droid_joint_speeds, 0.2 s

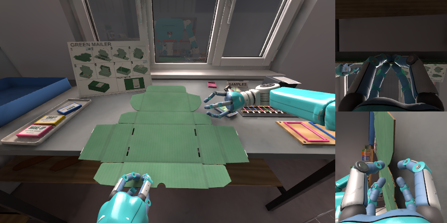R joints 44 19 -6 33 97 -85 109, 554 -169 792, 6 95 -29, -56 -21 -80, 36, tips 0 -25 123, 25 0 123, 0 25 123, -25 0 123. L joints 32 22 -101 115 -34 -100 56, 291 68 739, 86 -8 -51, -29 74 -61, 8, tips 0 10 122, 8 0 123, 0 -12 122, -12 0 123. Torso joints 433. Base. Head 0 35. Camera 164 0 1043, 82 0 -57, 0 -100 0

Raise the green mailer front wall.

[0.02, -0.20, -0.07, 0.02, -0.11, 0.21, 0.10, 0.71, 0.000, 0.000, 0.000, 0.000, 0.000, 0.000, 0.000, 0.000, 0.000, 0.000, 0.000, 0.000, 0.00, 0.00, 0.00, 0.00, 0.00, 0.00, 0.00, 1.00, 0.000, 0.000, 0.000, 0.000, 0.000, 0.000, 0.000, 0.000, 0.000, 0.000, 0.000, 0.000, 0.000, 0.000, 0.000, 0.00, 0.00, 0.00]
